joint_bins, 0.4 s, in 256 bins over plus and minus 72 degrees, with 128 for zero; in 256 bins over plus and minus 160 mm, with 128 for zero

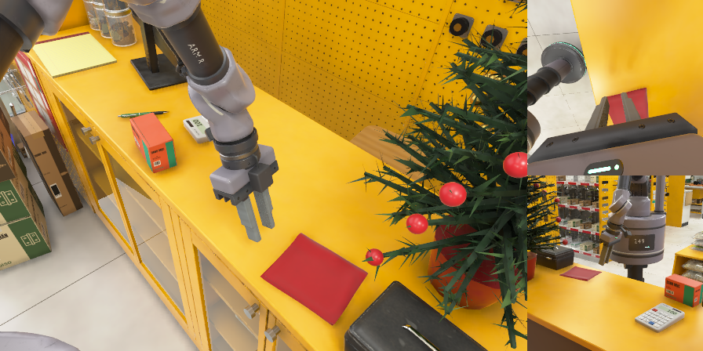R joints 21 49 99 -39 46 -64, 438 -238 1059, -16 -25 -95, 81 -59 2, 28. Torso joints 355. Camera 8 -246 1580, 74 1 -68, 5 -100 4

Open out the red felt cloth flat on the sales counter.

141 132 137 106 118 139 66 128
